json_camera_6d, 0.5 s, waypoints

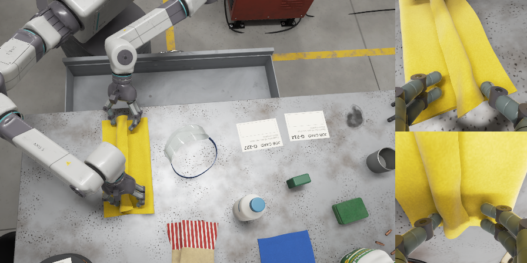R -216 216 938, 4 61 79, 99 -11 3, 50, tips 0 -35 146, 12 33 146, -12 33 147. L -250 -29 1018, -11 86 50, -97 -20 14, 51, tips 0 35 146, 12 -33 147, -12 -33 147. Camera 1154, 8 -32 -94
{"right": {"position": [-0.216, 0.216, 0.938], "rotation": [-0.101, -0.782, 0.615, 0.994, -0.107, 0.028], "gripper": 0.050, "thumb": [0.000, -0.035, 0.146], "index": [0.012, 0.033, 0.146], "middle": [-0.012, 0.033, 0.147]}, "left": {"position": [-0.250, -0.029, 1.018], "rotation": [-0.219, 0.472, -0.854, -0.970, -0.204, 0.136], "gripper": 0.051, "thumb": [0.000, 0.035, 0.146], "index": [0.012, -0.033, 0.147], "middle": [-0.012, -0.033, 0.147]}}

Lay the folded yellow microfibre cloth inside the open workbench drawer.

{"right": {"position": [-0.311, 0.218, 0.907], "rotation": [-0.200, -0.775, 0.600, 0.952, -0.009, 0.307], "gripper": 0.050, "thumb": [0.000, -0.034, 0.146], "index": [0.012, 0.033, 0.146], "middle": [-0.012, 0.033, 0.147]}, "left": {"position": [-0.342, -0.028, 0.987], "rotation": [-0.012, 0.431, -0.902, -0.948, -0.291, -0.126], "gripper": 0.051, "thumb": [0.000, 0.034, 0.146], "index": [0.012, -0.034, 0.147], "middle": [-0.012, -0.034, 0.147]}}
